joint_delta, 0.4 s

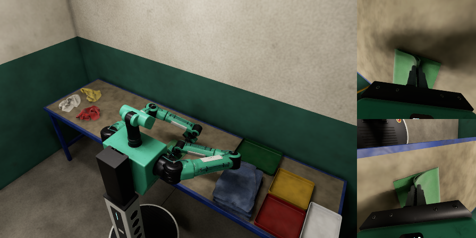R joints 79 36 -103 133 64 -54 102, 362 -9 66, 0 48 -88, 1 88 48, 4. L joints 86 0 -104 77 83 -103 -104, 576 -10 65, 0 48 -88, -1 -88 -48, 4. Torso joints 616. Base. Camera -639 -777 1470, 64 44 -63, 56 -83 0

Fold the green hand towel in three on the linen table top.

R542445525495555436537497 L520553532558512510499496 B500500500
